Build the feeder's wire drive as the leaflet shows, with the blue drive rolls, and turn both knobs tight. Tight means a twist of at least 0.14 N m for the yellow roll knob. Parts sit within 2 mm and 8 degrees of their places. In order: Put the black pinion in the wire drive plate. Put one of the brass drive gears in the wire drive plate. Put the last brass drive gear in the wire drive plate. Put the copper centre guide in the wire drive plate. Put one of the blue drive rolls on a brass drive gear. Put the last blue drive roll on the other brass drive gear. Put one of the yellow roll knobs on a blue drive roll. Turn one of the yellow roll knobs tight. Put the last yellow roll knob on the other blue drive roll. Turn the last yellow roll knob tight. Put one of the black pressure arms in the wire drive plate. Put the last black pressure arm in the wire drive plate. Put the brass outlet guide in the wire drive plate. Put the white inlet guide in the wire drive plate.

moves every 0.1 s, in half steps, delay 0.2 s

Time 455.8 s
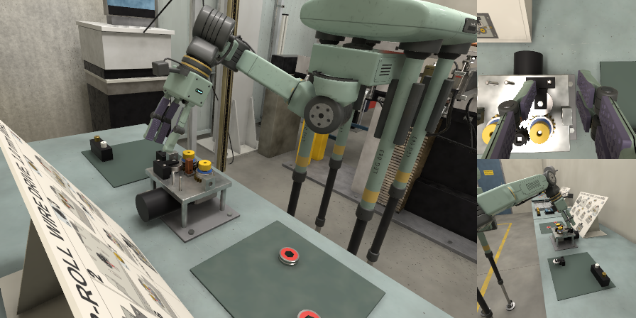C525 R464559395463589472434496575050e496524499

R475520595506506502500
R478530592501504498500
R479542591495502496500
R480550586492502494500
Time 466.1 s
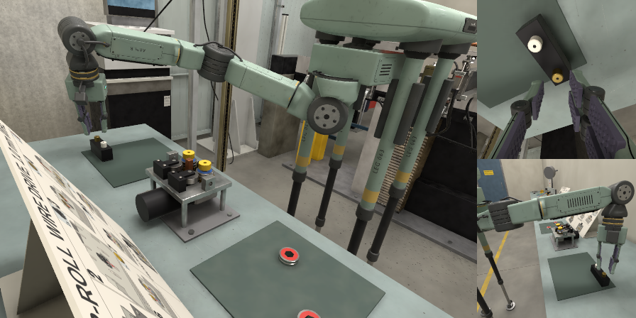C525 R405576446495597525402500479030e485530477

R499534502
R498524499
R500512500
R500504500
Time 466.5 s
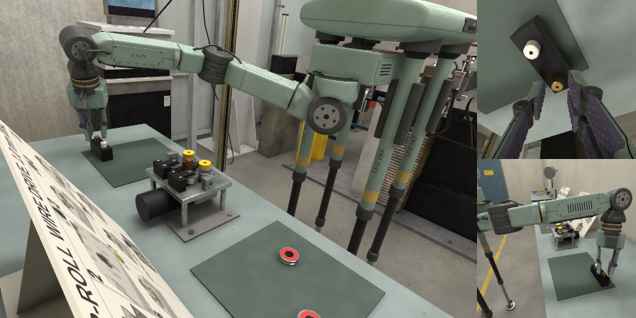C525 R405581446494596526402500479023e485532478

hold
R500498500500500500478
hold
R500500500
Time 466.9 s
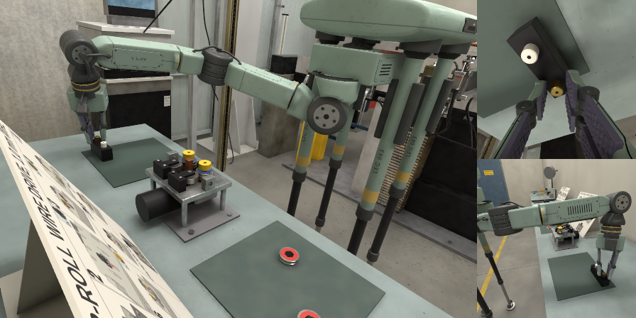C525 R405583446494596526402500479022e484533478

hold
hold
hold
R500498500
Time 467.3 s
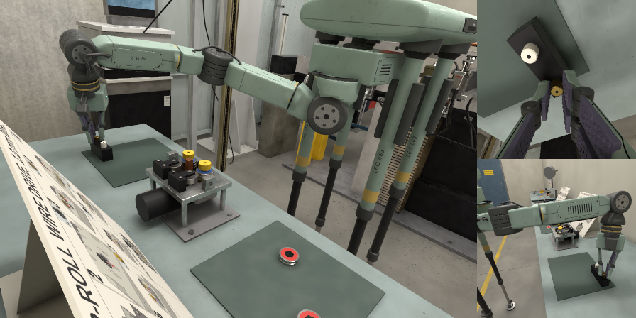C525 R405582446494596526402500479013e484533478

R500482500
R500462500
R501448498
R502444497498500499500
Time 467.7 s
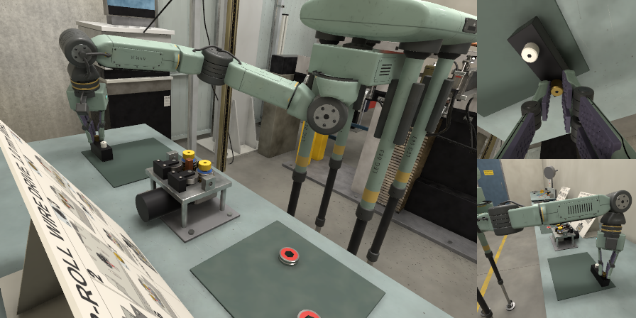C525 R405581446494596526402500479013e484532478

R511440493491498495500
R522436489483494492500
R531452484474492487500
R536480480470492483500
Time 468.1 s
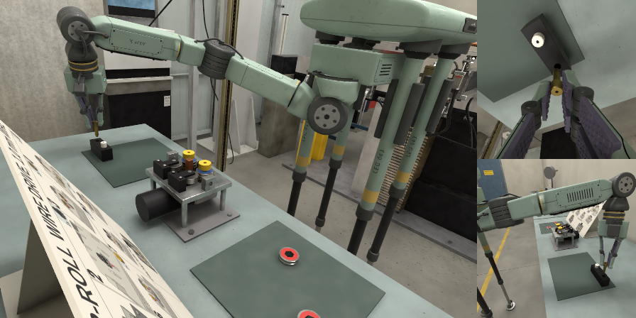C525 R406569445495597523402501478013e485527476

R537492476468492482500
R540494476467490481500
R541492474467490481500e506508525
R539492477467492481500e506510525
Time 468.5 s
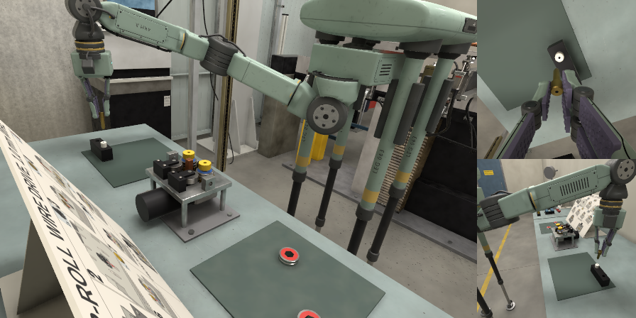C525 R413562441505600502404505472013e487526480

R540492476467490481500e507510526
R542494477467490481500e506514528
R542496477467490481500e504524527
R539496477467490481500e504530524
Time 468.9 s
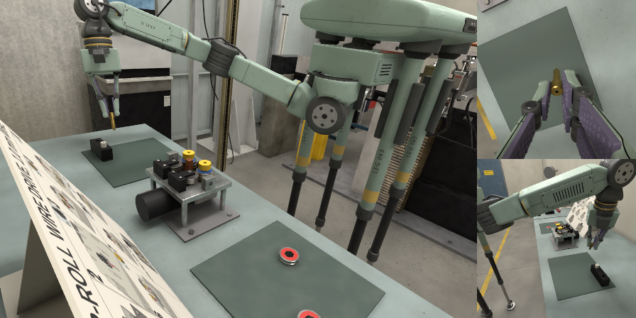C525 R422560435518596479408509463013e488528486

R539498477467490481500e506524525
R539500477467492481500e504526527
R539502477467492481500
R540502476465490483500
